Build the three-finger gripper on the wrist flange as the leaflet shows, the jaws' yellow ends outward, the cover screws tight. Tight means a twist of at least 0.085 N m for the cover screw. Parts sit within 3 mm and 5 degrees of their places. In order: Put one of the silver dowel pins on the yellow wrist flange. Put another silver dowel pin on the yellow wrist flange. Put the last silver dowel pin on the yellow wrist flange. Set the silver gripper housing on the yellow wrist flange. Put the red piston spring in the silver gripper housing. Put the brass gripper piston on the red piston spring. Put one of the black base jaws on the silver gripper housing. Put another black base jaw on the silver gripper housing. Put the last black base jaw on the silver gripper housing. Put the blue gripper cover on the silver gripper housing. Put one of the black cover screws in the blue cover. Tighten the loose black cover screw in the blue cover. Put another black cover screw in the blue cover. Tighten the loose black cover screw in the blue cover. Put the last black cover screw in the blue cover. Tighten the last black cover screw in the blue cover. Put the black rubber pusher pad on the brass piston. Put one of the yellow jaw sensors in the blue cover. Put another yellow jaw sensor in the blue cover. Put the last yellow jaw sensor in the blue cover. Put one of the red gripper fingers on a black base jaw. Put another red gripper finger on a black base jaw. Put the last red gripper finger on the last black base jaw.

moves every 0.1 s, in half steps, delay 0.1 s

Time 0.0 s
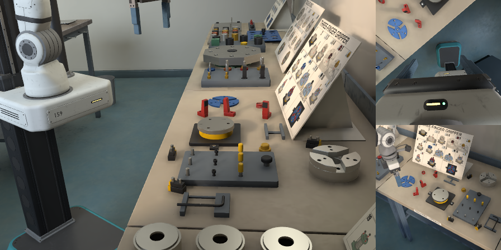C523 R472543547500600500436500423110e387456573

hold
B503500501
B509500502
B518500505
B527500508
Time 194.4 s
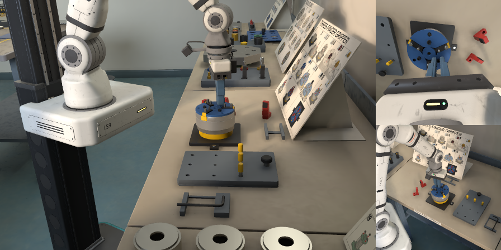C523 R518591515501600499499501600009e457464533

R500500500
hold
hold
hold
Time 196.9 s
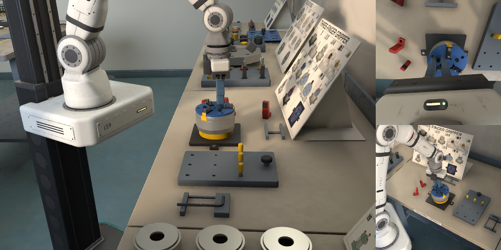C523 R518591515501600499509499400013e457464533

R500500500500392500500
R498500500498392500500
R500500500498392500500
R500500500500392500500
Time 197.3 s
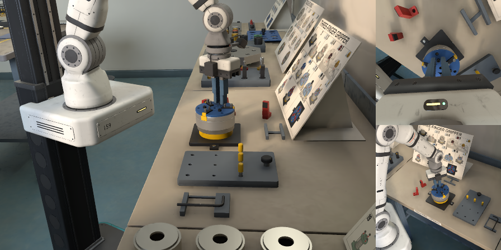C523 R518591516501600499577499436013e457464533

R500500500500392500500
R500500500498392500500
R500498500498392500500
R500498500498392500500
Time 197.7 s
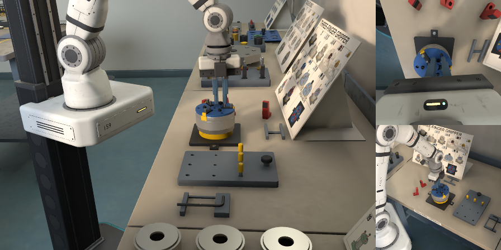C523 R519591516501600499600499509013e457464533

R500500500500392500500
R498500500500396500500
R500500500498412500500
R500500500498434500500
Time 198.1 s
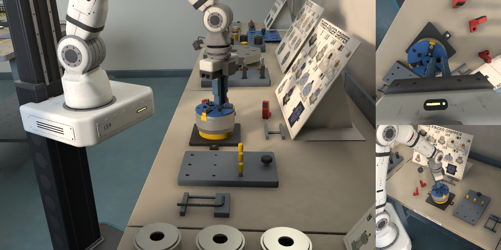C523 R518591515501600500566499575013e457464533

R500500500500462500500
hold
hold
R500500502500502500487
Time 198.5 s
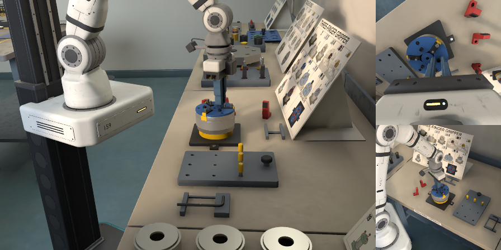C523 R518591515502600500547500588013e457464533

hold
R500500500
hold
hold
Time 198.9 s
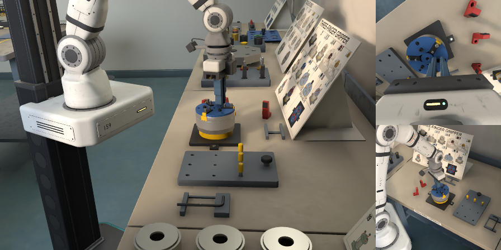C523 R518591516501600500547500588008e457464533

hold
R500500500500524500500
R500500500500554500500
R500500500500582500500
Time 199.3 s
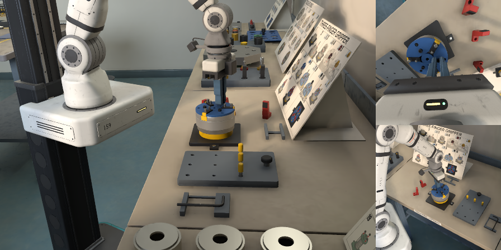C523 R518591516501600500557499582008e457464533

R500500500502602500500
R500500500502612500500
R500500500500614500500
R500500500500614500500
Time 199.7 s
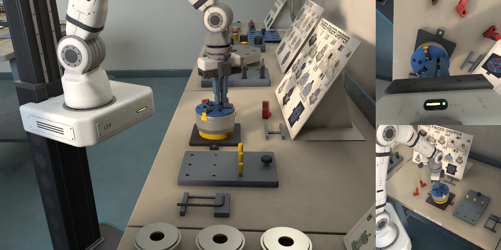C523 R518591516501600500598499522008e457464533

R500500500502614500500
R500500500502614500500
R500500500500614500500
R500500500500614500500
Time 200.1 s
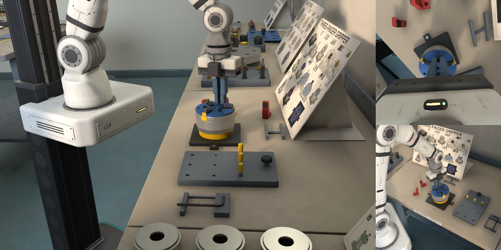C523 R519591516501600500588499452008e457464533

R500500500502614498500
R498500500502614498500
R498500500502616500500
R498500500502616500500
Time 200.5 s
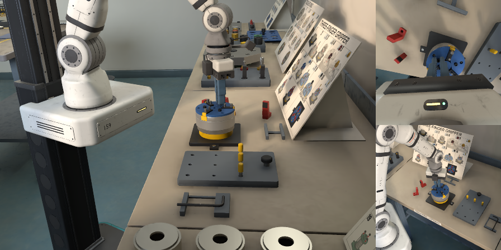C523 R519591516502600499514499401008e457464533

R498500500502614500500
R498500500502614500500
R498500500502614500500
R498500500502614500500
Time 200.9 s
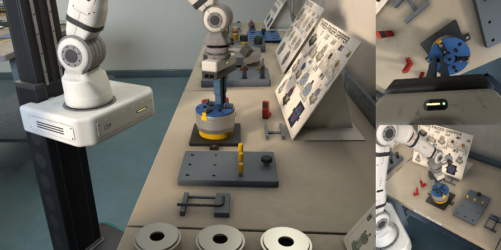C523 R519591516502600500436501423008e457464533

R498500500502614500500
R500500500502614500500
R500500500502614500500
R500500500502614500500
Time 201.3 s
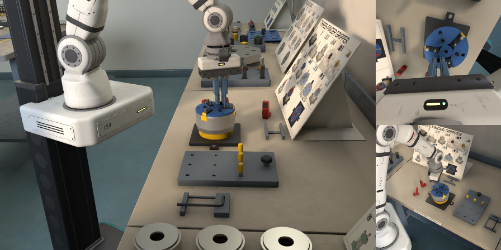C523 R518591516501600500400501495008e457464533

R500500500502614500500
R500500500502614500500
R500500500500616500500
R500500500500616500500
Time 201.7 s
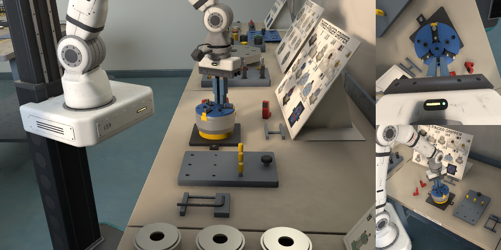C523 R518591516501600500422501562008e457464533

R500500500500610500500
R500500500502592500500
R500500500500570498510
R500500500500540498506
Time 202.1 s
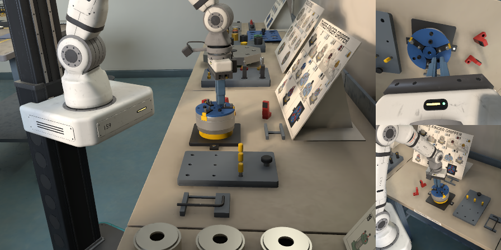C523 R518591516501600500494500600008e457464533

R500500500500514500500
hold
R500500500500500500500
hold
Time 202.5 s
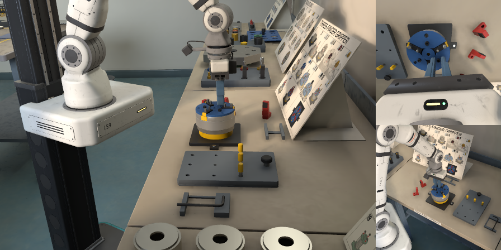C523 R519591516501600500505500600014e457464533

hold
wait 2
R500500500500484500500
R500500500500464500500
R500500500500434500500
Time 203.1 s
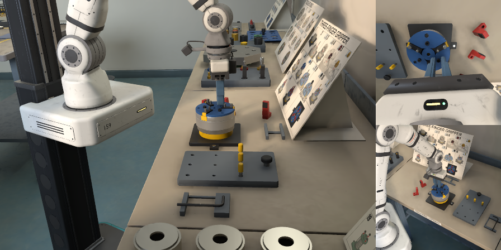C523 R518591516501600500501500600014e457464533

R498498500500408500500
R498498500498396500500
R500500500498392500500
R500500500498392500500
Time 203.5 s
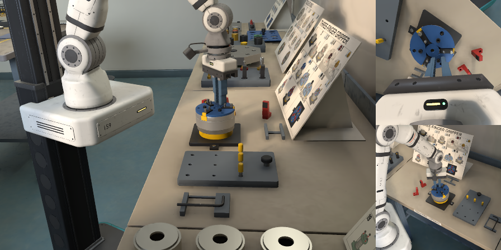C523 R518591516501600500453501589014e457464533

R500500500500392502500
R500500500500392502500
R500500500498392500500
R500500500498392500500
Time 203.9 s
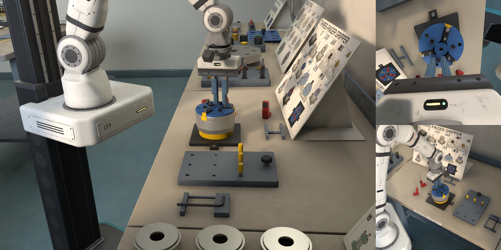C523 R518591516501600500402501520014e457464533

R500498500500392500500
R500500500500392500500
R500500500498392500500
R498500500498392500500
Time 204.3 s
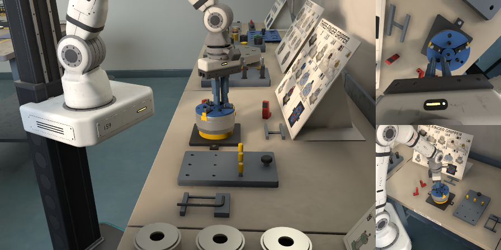C523 R519591515501600500416501445014e457464533

R500500500498392502500
R500500500500392502500
R500500500500392500500
R500498500500392500500
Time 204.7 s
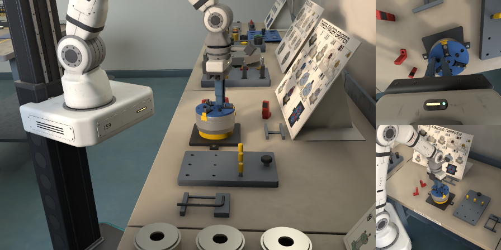C523 R518591516501600500480500402014e457464533

R500498500498392500500
R500500500498392500500
R500500500498392500500
R500500500498392500500
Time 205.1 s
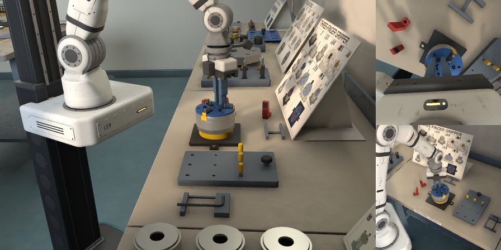C523 R518591516501600499555499416014e457464533

R500500500500392500500
R500500500500392500500
R500500500498392500500
R500500500498392500500
